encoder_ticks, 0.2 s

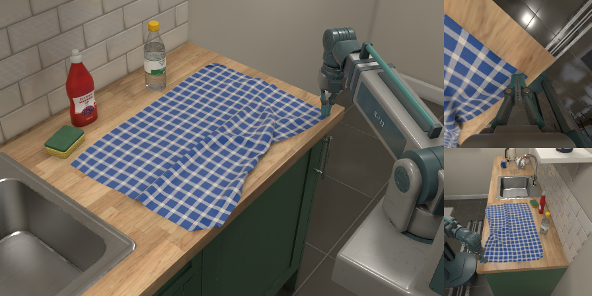R joints 36 94 20 23 0 -94 14, 455 -297 186, 1 0 -100, -77 -64 -1, 0. Torso joints 625. Base. Camera -102 983 1124, 46 -63 -63, -79 -61 4
2462,3121,20,23,2052,977,2209,0,625,0,0,2048

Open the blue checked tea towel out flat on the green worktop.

2494,3118,29,32,2048,983,2075,0,625,0,0,2048
